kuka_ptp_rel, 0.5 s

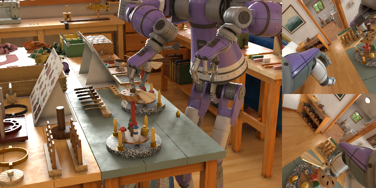R joints 112 -1 -101 76 57 -91 93, 557 62 265, -2 -16 -99, 96 -30 3, 12, tips 15 28 125, 15 66 126, 6 43 69, -10 41 63. L joints 103 75 -78 103 84 -59 10, 517 324 327, 2 -2 -100, -94 34 -2, 44, tips 15 -17 124, 23 -76 125, 7 -76 125, -10 -40 66. Torso joints 483. Base. Camera 1581 1000 701, -70 -63 -32, -67 75 -2

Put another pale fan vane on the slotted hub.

R: PTP_REL {A1 5.01, A2 23.28, A3 0.04, A4 23.32, A5 -0.40, A6 8.07, A7 -9.55}
R: GRIP(11.5)
R: SET_middle({middle_x 0.1, middle_y 0.0, middle_z 2.1})
R: SET_ring({ring_x 0.0, ring_y -0.3, ring_z 0.9})
L: PTP_REL {A1 0.12, A2 0.10, A3 0.10, A4 0.05, A5 0.10, A6 -0.08, A7 -0.07}
